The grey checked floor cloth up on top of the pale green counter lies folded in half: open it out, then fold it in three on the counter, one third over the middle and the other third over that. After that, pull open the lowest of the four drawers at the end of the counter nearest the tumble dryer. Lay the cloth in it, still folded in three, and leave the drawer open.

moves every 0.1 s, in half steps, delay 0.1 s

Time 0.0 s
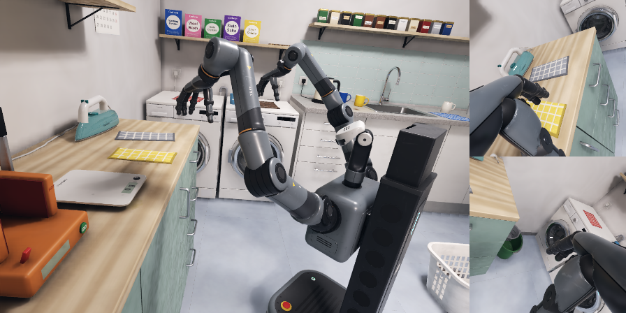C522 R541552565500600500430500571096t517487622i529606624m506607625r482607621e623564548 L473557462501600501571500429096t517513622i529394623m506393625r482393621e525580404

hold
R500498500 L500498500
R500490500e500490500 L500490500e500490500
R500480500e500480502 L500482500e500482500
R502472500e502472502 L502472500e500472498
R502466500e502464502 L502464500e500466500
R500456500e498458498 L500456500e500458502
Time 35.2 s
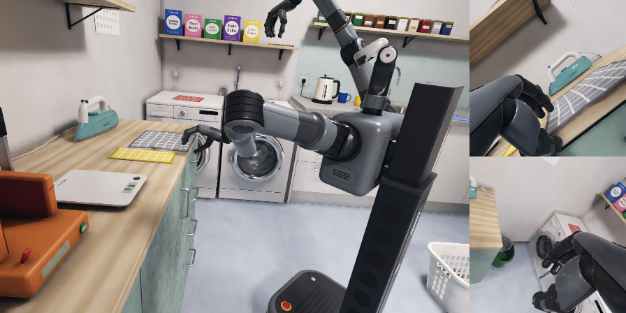C522 R540486565499600500430500571039t517519624i526575625m506575624r485575621e623497548 L463595498434574507574567493039t517481623i526425625m506425624r485425621e507541410

R471512490490504510500
R458516487487506515500
R449518482482506518500
R441522476478508521500
R436526471473510524500e490514512
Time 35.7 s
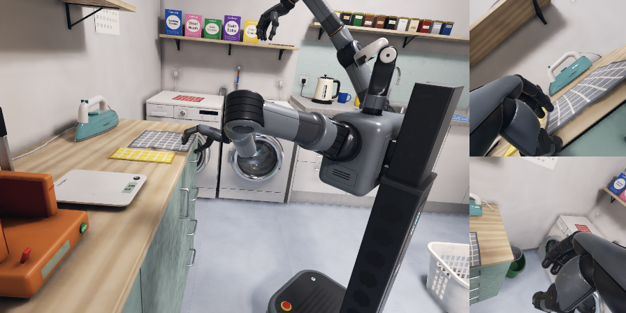C522 R529489561486598487433500575039t517519624i526575625m506575624r485575621e620500550 L463595498434575507574567493039t517481623i526425625m506425624r485425621e507541410

R431528466465512526500e491516514
R428526462457514528500e487520517
R425526457451516527500e484526520
R424526453442518527500e482528522
R425526449434520527500e485530524
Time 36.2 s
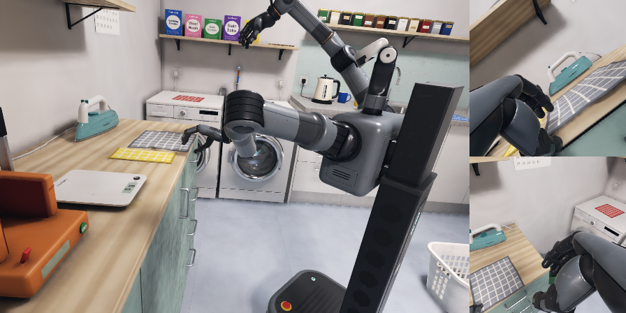C522 R509496549460581456442515580039t517519624i526575625m506575624r485575621e616505554 L463595498434575507574567493039t517481623i526425625m506425624r485425621e507541410

R429524448426522525500e485532526
R434520449418524520500e483536524
R437516454409526516500e483538524
R442516461402526509500e483542524
R446518469397528504500e483544526
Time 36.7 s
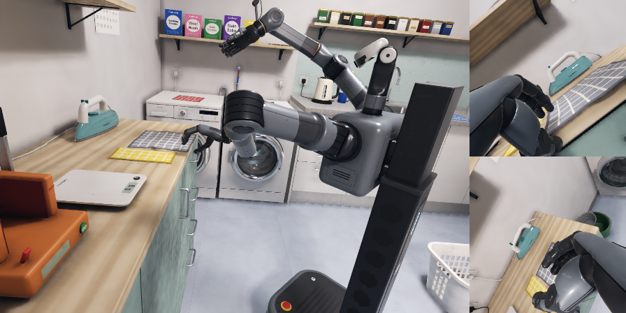C522 R489500534436524427453562562039t517519624i526575625m506575624r485575621e611514560 L463595498434575507574567493039t517481623i526425625m506425624r485425621e507541410

R451520480391530499500e485546526
R457520489386528492500e486544521
R461528500381528487500
R463536510380528483500
R467546519379528479500
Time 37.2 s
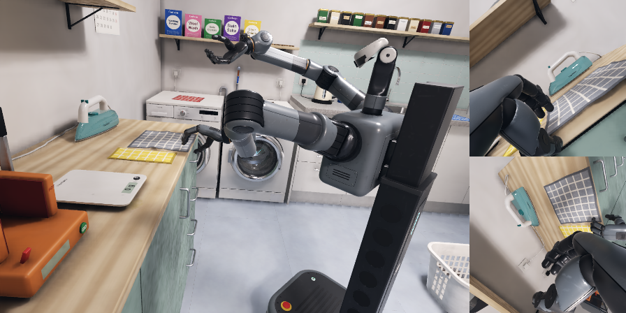C522 R475504532417463459466593484039t517519624i526575625m506575624r485575621e606526565 L463595498434575507574567493039t517481623i526425625m506425624r485425621e507541410

R471554525376526476500
R475564528378524474500
R480574529379524473500
R483582526381524473500
R487588525385524472500
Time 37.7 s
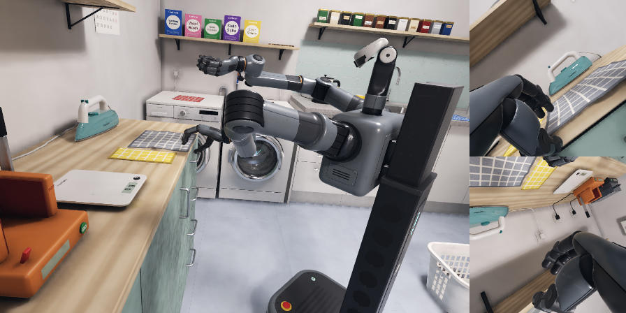C522 R468521541406476524469532411039t517519624i526575625m506575624r485575621e604540570 L463595498434575507574567493039t517481623i526425625m506425624r485425621e507541410

R493590522390524473500
R498592517396524474500e495546507
R501590512403524476500e499544506
R504588509407524479500e501542506
R507584505416524480500e503536505
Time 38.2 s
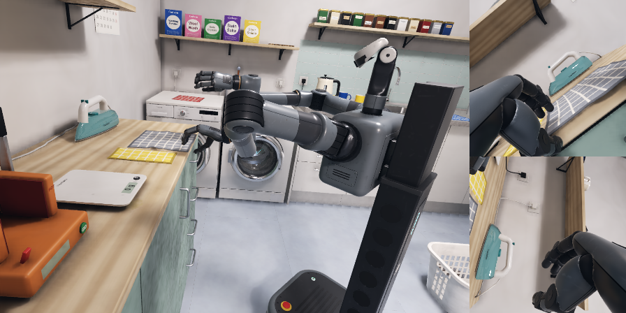C522 R466548547415536539447455428039t517519624i526575625m506575624r485575621e603553572 L463595498434575507574567493039t517481623i526425625m506425624r485425621e507541410

R509580502424524480500e501534504
R510572500431524482500e499528504
R512566497439522485500e502528502
R512558497448520487500e502524502
R510546498456518487500e502520500
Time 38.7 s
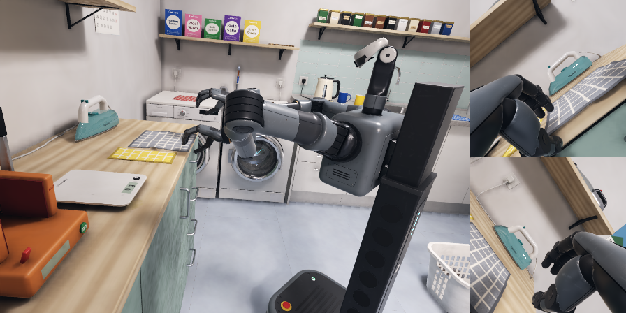C522 R469570547431570519427434482039t517519624i526575625m506575624r485575621e604562573 L463595498434575506574567493039t517481623i526425625m506425624r485425621e507541410

R510540498467514489500e500514500
R508530498476512493500e500508500
R506522499483508496500
R503510497489504496500
hold
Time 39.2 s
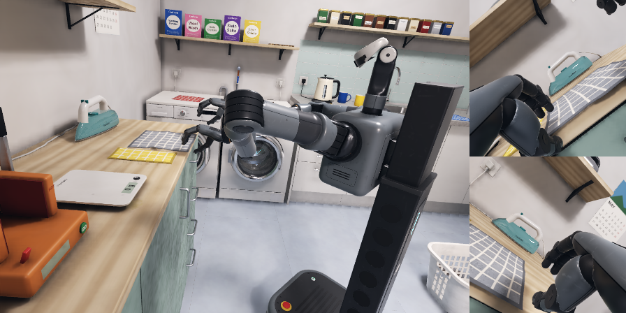C522 R472579546438578506422438507039t517519624i526575625m506575624r485575621e604566573 L463595498434575507574567493039t517481623i526425625m506425624r485425621e507540410

hold
hold
hold
R494516499500500502500
R487532497501500504500
R483538496501500506500
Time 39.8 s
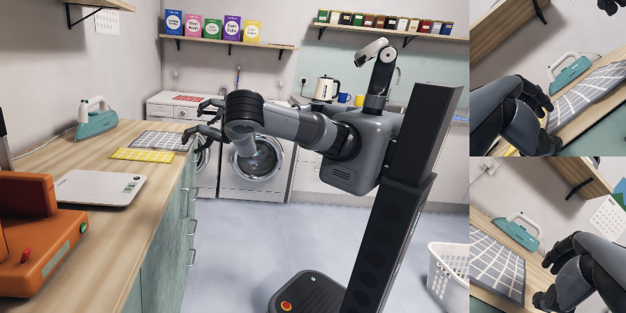C522 R471580546439579506422438508039t517519624i526575625m506575624r485575621e604567573 L463595498434574507574567493039t517481623i526425625m506425624r485425621e507541410

R483536496501500506500
R483538496501500506500
R483538496501500506500
R483538496
R485534497501500504500
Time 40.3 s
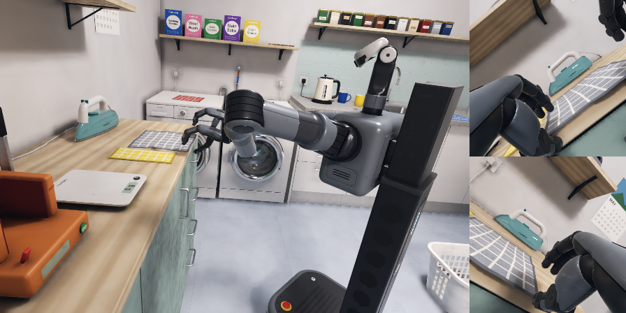C522 R466590544435576507425435507039t517519624i526575625m506575624r485575621e601578568 L463595498434575507574567493039t517481623i526425625m506425624r485425621e507541410

R491522498
hold
hold
hold
hold
hold
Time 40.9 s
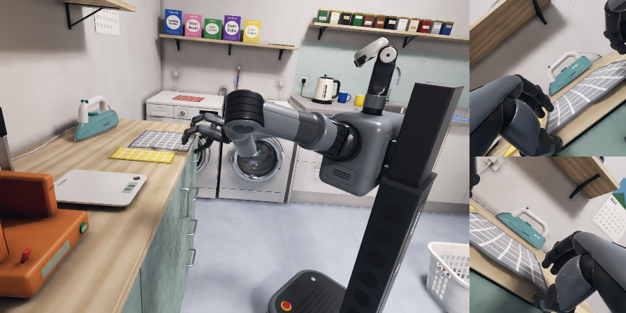C522 R464595544434574507426433507039t517519624i526575625m506575624r485575621e599583565 L463595498434575507574567493039t517481623i526425625m506425624r485425621e507541410

R499510496498500502500 L498510498500498500500
R499520494 L498522498
R497522495e499510494 L498524500500498500500
R497520497e499506496 L498522500
R500518498 L498520498
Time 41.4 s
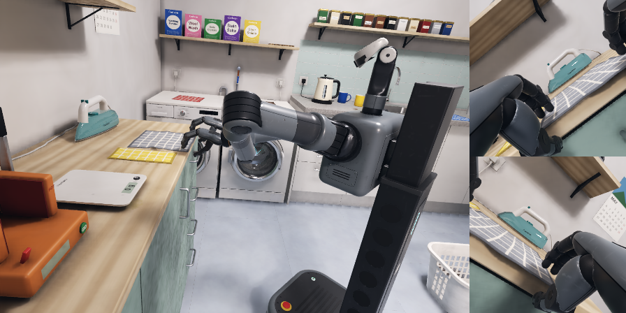C522 R463599543433574507427433507039t517519624i526575625m506575624r485575621e599586564 L463599498434574506574567494039t516481623i526425625m506425624r485425621e506542412

R502516500 L500516498
R500508500
L500506500
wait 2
R500504500 Li500502500m500502500
R500506500
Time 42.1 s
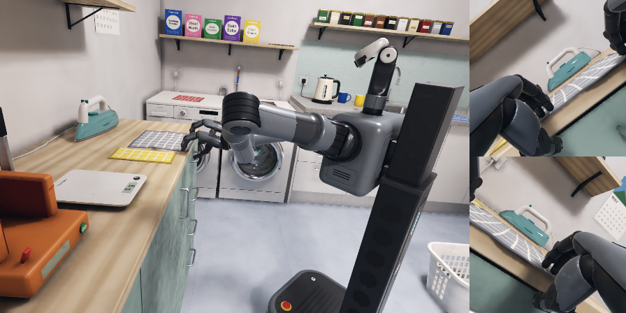C522 R464601543433574507427432508039t517519624i526575625m506575624r485575621e599588563 L462601497433574506574567494041t516481623i526424625m506424624r485425621e505543413

hold
Ri500499500
Rm500498500 Li500503500
hold
Rt500503500i500497500m500497500r500497500 Lt500497500i500504500m500504500r500504499
Rt500509500i499492500m500492500r501491500 L500504500t500492500i499509500m500509500r501509499
R498502500t500512500i499488500m500488500r501488500 L500502500t500488500i499513500m500512500r501513500
R500500500t500510500i499487500m500490500r501492500 L500502500t500489500i499513499m500504499
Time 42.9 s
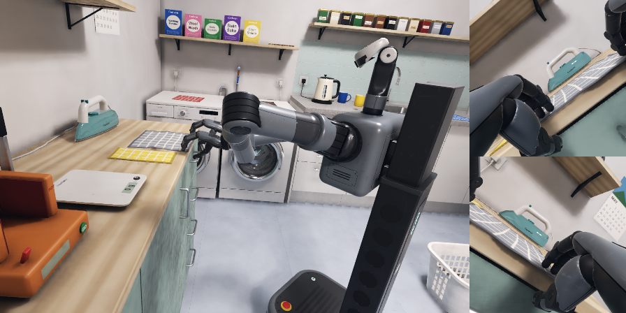C522 R464602543433573507427432507037t517522624i526575625m506575625r485572621e599588563 L462601497433574506574567494037t517479623i526425625m506425625r485428621e505543413

R500502502t500502499i500497499m500498499r500497500 L500504500t501497500i500506499m500504499r500504500
R500506502t500507498i499494498m500495498r500496500 L500504500t500501500i500505499r500502500
R501504504t500502500i500497499m500493499r500497500 L500504500t500501500m500501500r500503499
Ri500499500m500495500 L502502502t500495498i499508498m500502499
R500502502i500501500m500495500 L502500502t500499500i500503499m500502500r500502500
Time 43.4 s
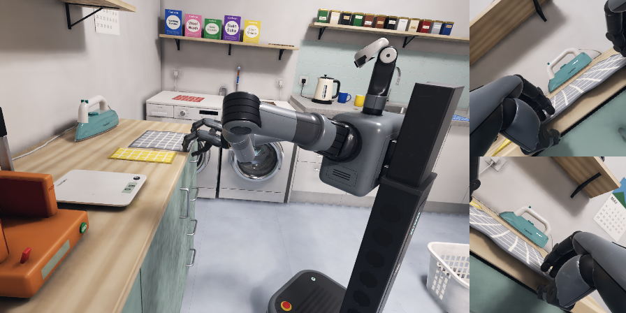C522 R464600543432573507427432507018t517533623i525567624m506568625r486563622e600587564 L462600497433574506574567494024t517471624i525431626m506431625r486436621e505542412

R500502502t500502500i500497500m500497499r500498499 L500500502t500497500i500503499m500505500r500501500
R500500502t501508497i499493498m500495498 L500500500i500501500
Rt500499500i500495500m500495499r500500499 Lm500505500
Rt500501500i500499500m500498500r500499500 L500500500i500502500m500502500r500502500
R500502502t500504499i500498499m500497499 Lt501493498i500506499m500504499
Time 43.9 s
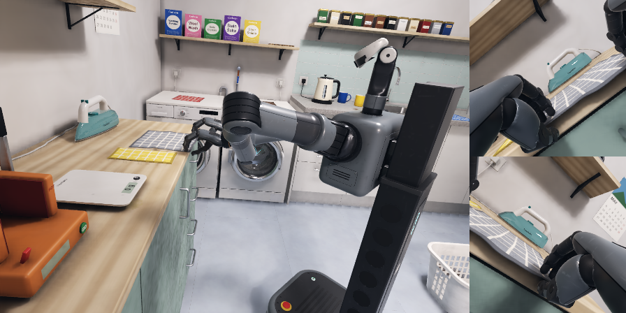C522 R464600543433574507427432507010t518537622i525563624m506565624r486561621e600587564 L463600498433574506574567494017t517468623i525434625m506434625r486438621e505542412

Rt500497501i500499500m500497500r500501500 Lt500501500i500502500m500502499r500501500
Rt500501500i500498500m500498499r500497500 Lt500496499i500504499m500504499r500502500
Rt500504499i500496500m500496499 Lt499503501i500503500r500499500
Rt500499500i500500501m500498499r500500501 Lt500498500i500503499m500502499r500502500
R498502502t500502501i500496500m500495500r500496500 Lt500501501i500503500m500504500r500504500
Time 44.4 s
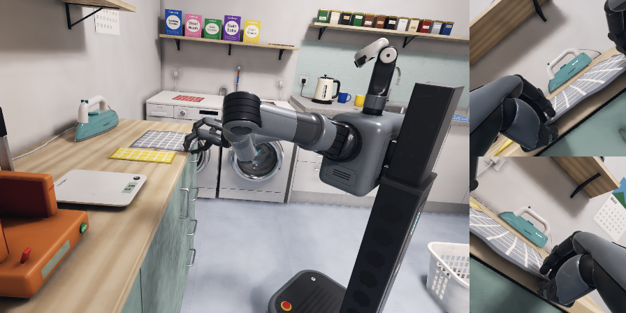C522 R464600543433574507427432507010t517536623i525562624m506564625r486559621e600587564 L463599498433574506574567494012t517465623i525436625m506436625r486440621e505542412

R498500502i500495500m500495500r500495500 L498500500t500497501i499506500m500506500r500506500
R498500502i499494500m500495500 L498498500i500505500m500505500r501506500
R498498502t500504500i499494499m500493499r500495500 L498498500t500496500i499506499m500506499r501506499
Rt499505500i499493499m500493499r500495500 Lt500494500i499507499m500507499r501506499
R498502502t499505500i499492499m500494499r500495500 L498500502r501507499
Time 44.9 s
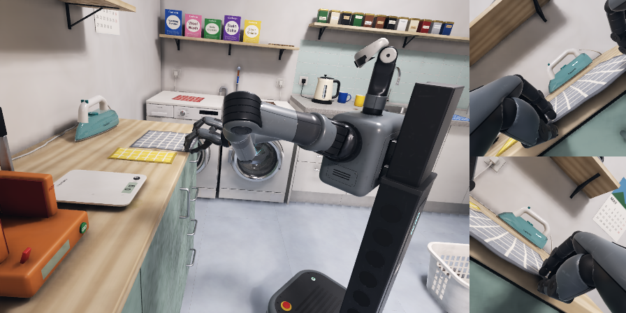C522 R464599543433574507427432507004t517539624i525559625m506559625r487554621e600586564 L463598498433574506574567494006t517463624i525440625m506440625r487445622e506542412

Rt500506499m500498499r500495500 Lt500494500i499506500m500506500
Ri500496499m500497499r500498500 L500504500t500492499i500502499m500507499
Rt501512496i499492497m500495498r500498500 Lt500494499i500502499m500507499
Rt502517494i499489496m500494498 Lt501492498i499507498m500504498
Rt503520493i499487495m500493497 Lt501488496i499511497m500506497
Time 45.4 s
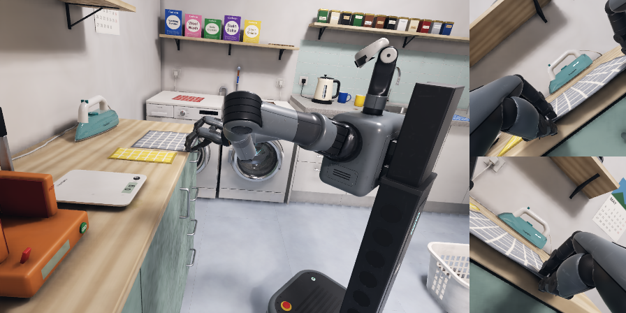C522 R464598543433574507427432507000t516540624i524556626m506556625r487549621e600586564 L463598498433574506574567494001t516460625i525441626m506444627r487451621e506542412

Lt502482493i499515496m500508496
Lt502480492i499515495
hold
Lm500508496
R500504502 L502506500
R513498501 L514502499
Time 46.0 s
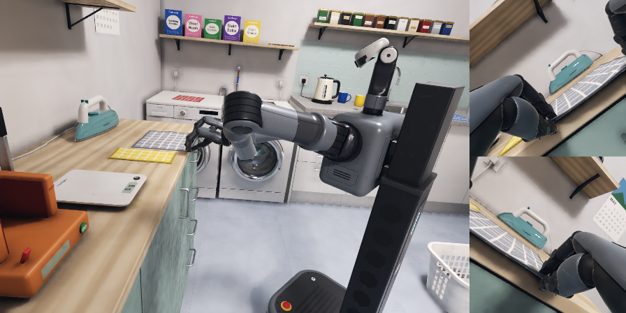C522 R464598543433574507427432507000t516541624i524556626m506556625r487548622e600586564 L463597498433574506574567494000t516459624i524443626m506444626r487452621e506542412

R525492501 L528496498
R536488498 L541492499
R545488498 L545488500
R545488500 L543486499
R535482501500500498500 L533482499499500496500e505486503
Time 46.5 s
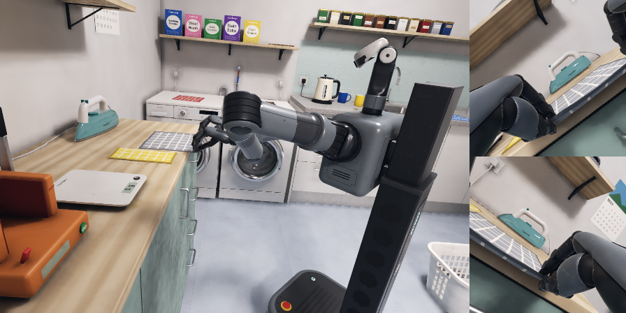C522 R472596543433574507427432508000t516541624i524556626m506556625r487548621e606586570 L471596498433574506574567494000t516458624i524444626m506444626r487452621e506542412

R516472500498500492500e507452521 L513470501498500490500e512482489
R498464500498500482500e485422516 L492462502499498484500e515480474
R480460500498500472500e467398501 L473460500496498472500
R467464499496500464500 L463464498496500462500
R459470501495500460500 L457472499496500456500
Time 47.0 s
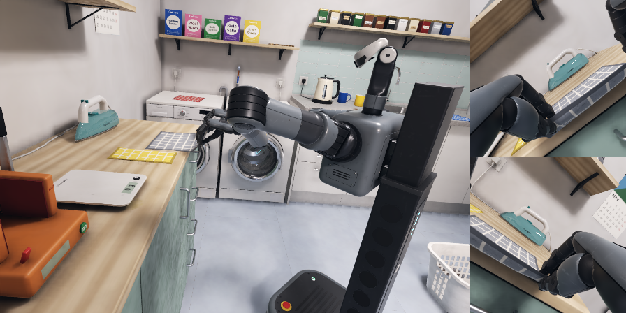C522 R475589543442581506419442509000t516541624i524556626m506556625r487547621e605571574 L473588498444583504582556494000t516458624i524444626m506444626r487452621e509537408

R455476502497500460500 L453478500496500454500
R449482503498500462500 L451484501496500452500
R455486500497500468500 L457488499497500458500
R477494497496500482500 L475494499499500476500
hold
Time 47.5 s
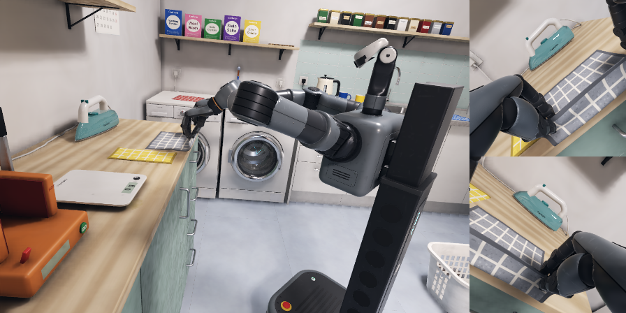C522 R463583543473596503404473510000t516541624i524556626m506556625r487547621e589549557 L462584498483599501598517492000t516458624i524444626m506444626r487452621e512534405

R502498502
hold
hold
L498502498
hold
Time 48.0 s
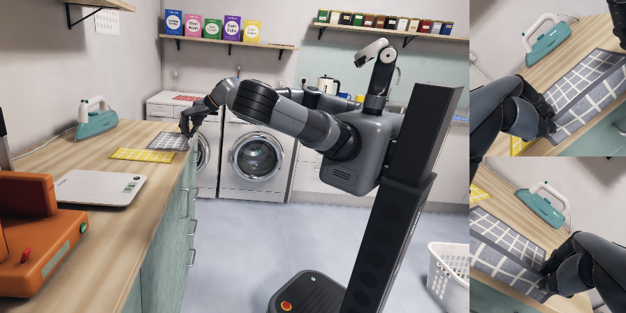C522 R463583543475597502404475510000t516542624i524556626m506556625r487547621e587549555 L461583498486599501599514492000t516458624i524444626m506444626r487452621e512534405

hold
hold
hold
R480504500 L479504498499500486500
R461510500500500502500 L459508501496500472500
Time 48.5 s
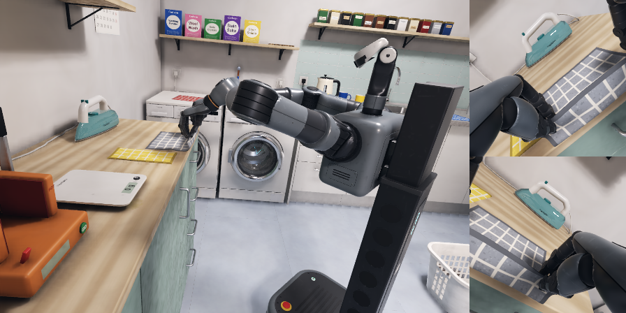C522 R463583543475597502404475510000t516542624i524556626m506556625r487547621e587549555 L461583498486599501599514492000t516458624i524444626m506444626r487452621e512534405

R456518497501500506500 L451510501497500468500
R461524500502500510500 L455512500497500470500
R469526501503500512500 L461514500498500474500
R475528499501500512500 L467518501499500478500
R480532500500500510500 L471524500498500482500
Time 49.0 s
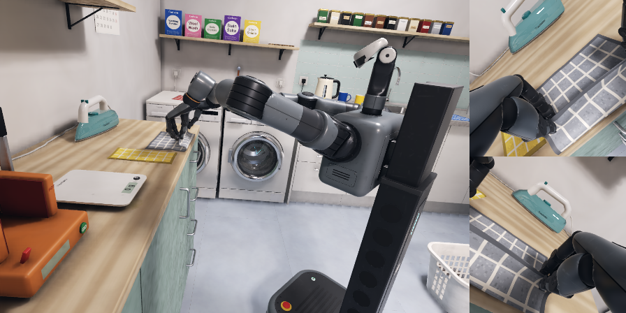C522 R453588543470595503405470509000t516541624i524556626m506556625r487547621e580555544 L451587497514599499599486492000t516458624i524444626m506444626r487452621e508532413

R484532500502500508500 L473528500499500484500
R492518500501500506500 L477526499499498486500
L484524500498498490500
L494514501499500496500
R500500500
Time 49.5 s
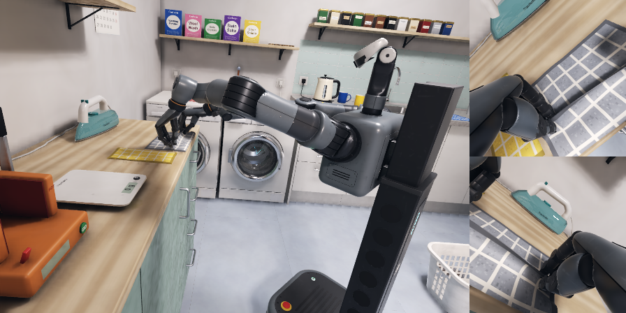C522 R449594543464593503407464509000t516542624i524556626m506556625r487548621e579560541 L445594498529596498595471493000t516458624i524444626m506444626r487452621e505534420

R500500500
L500498498500500500500
hold
hold
hold
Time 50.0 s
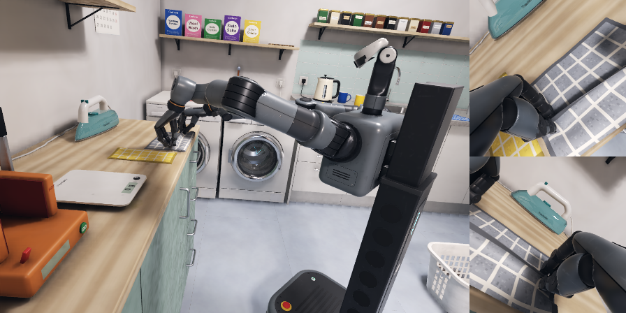C522 R449594543464593503407464509000t516542624i524556626m506556625r487548621e579560541 L444594497529596498595471493000t516458624i524444626m506444626r487452621e505534421

R500498500t502517493i499488495m500494497r500501500 Lt503484494i499512496m500507497r500499500
Rt501506496i500496497m500499498r499507500 L500498500t502494497i500504497m500501498r499493501
R498498500501500504500t501492499i501507500m500507499r499512500 L498498500500500502500t501508499i501491500m500493499r499485501
R496496501501500506500t501486500i501512500m500510500r499514500 L496496501501500506500t501514500i501489500m500489499r498483500
R494496501499500506500t501485500i501511499m500510500r499509499 L494496499500500508500t500516500i501489499m500490499r499487500e503492497
R493496497500500508500t500490500i501506499m500505500r499508500 L494496499500500508500t500511500i501495499m500494500
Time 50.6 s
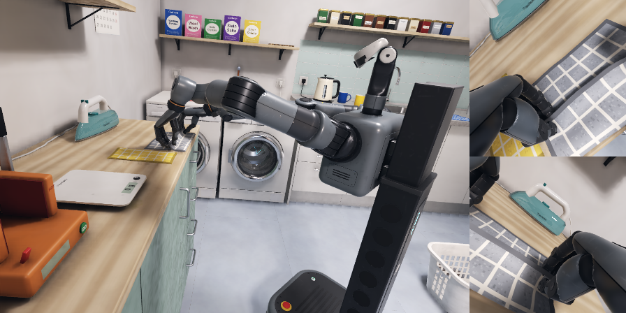C522 R448593543462592504408462509008t517536623i525561625m506562624r486558621e579560541 L444594497527596498596472492008t517463623i525438625m506439625r486440621e505534420

R494498499502500508500t500496500r499506500 L496498501502500508500t500504500
R494498501502500508500 L494498501502500508500
R496500499i500499500 L496500499m500501500
hold
hold
